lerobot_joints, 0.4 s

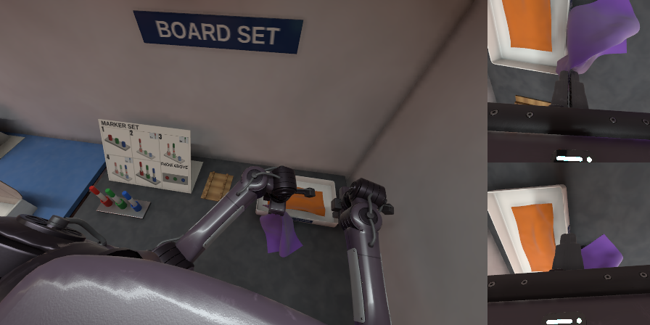R joints 7 -2 -11 92 18 -89 72, 518 -159 984, 17 3 -98, -96 -20 -17, 0. L joints 11 0 -22 90 -47 -92 -10, 476 48 984, 17 4 -98, -96 -20 -18, 2. Torso joints 945. Base. Camera 125 28 1650, 58 23 -78, 37 -93 0
{"right_j1.pos": 7.1, "right_j2.pos": -1.6, "right_j3.pos": -11.1, "right_j4.pos": 92.4, "right_j5.pos": 17.6, "right_j6.pos": -89.4, "right_j7.pos": 72.1, "right_grip.pos": 0, "left_j1.pos": 11.3, "left_j2.pos": 0.0, "left_j3.pos": -22.1, "left_j4.pos": 89.6, "left_j5.pos": -46.8, "left_j6.pos": -92.2, "left_j7.pos": -9.6, "left_grip.pos": 2, "t1.pos": 945.3, "forward.pos": 0.0, "left.pos": 0.0, "turn_left.pos": 0.0}

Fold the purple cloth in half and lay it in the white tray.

{"right_j1.pos": 7.2, "right_j2.pos": -1.6, "right_j3.pos": -11.1, "right_j4.pos": 92.1, "right_j5.pos": 17.6, "right_j6.pos": -89.3, "right_j7.pos": 72.1, "right_grip.pos": 0, "left_j1.pos": 11.5, "left_j2.pos": 0.2, "left_j3.pos": -22.1, "left_j4.pos": 89.3, "left_j5.pos": -46.8, "left_j6.pos": -91.9, "left_j7.pos": -9.7, "left_grip.pos": 0, "t1.pos": 945.3, "forward.pos": 0.0, "left.pos": 0.1, "turn_left.pos": 0.0}
